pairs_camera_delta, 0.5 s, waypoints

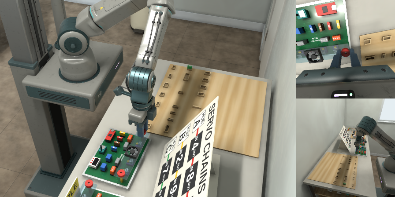R -19 109 1252, 1 75 67, 40 -61 68, 22. Base. Camera 1835, 0 -74 -67

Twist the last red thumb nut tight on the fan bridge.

position x=-1 y=+0 z=+1 rotation rx=+0.0 ry=-4.6 rz=-3.6 grip=+15
